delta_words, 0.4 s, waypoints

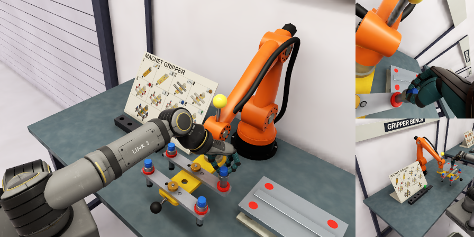R 129 555 528, 15 99 0, 98 -14 10, 9, tips 12 27 104, 18 46 104, 2 52 105. Base. Camera 782, 1 60 80, 100 -1 0

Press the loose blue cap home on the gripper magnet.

R left 2 up 2 close 9t501519493i499492497m501489495 B500500500
